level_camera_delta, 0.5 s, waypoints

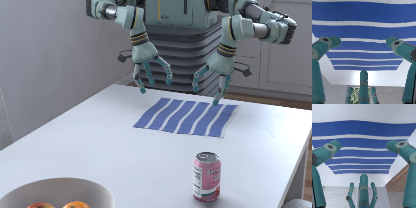R -10 557 1724, 30 95 -9, 73 -16 67, 89, tips 0 -53 147, 45 26 146, -45 26 146. L 181 572 1651, -26 96 9, 18 14 -97, 89, tips 0 52 147, 46 -27 146, -46 -27 146. Camera 657, 0 34 94, 100 1 0

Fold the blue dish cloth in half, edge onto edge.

R530508474498500497499t500501500i500500500m500500500 L519494483502500507501t500500500i500500500m500500500
